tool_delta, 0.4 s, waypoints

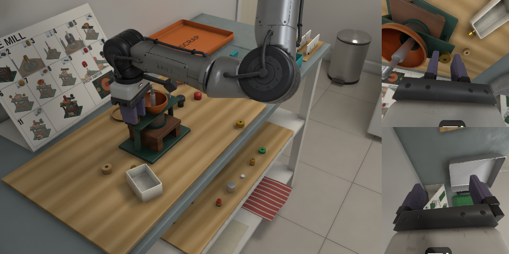R -496 300 600, 0 100 0, 85 0 -53, 94. L -142 534 761, 1 100 0, -39 0 -92, 28. Base. Camera 1526, 0 60 80, 100 0 0

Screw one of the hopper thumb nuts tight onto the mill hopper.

R500500500 L500500500501500389500 B499500500
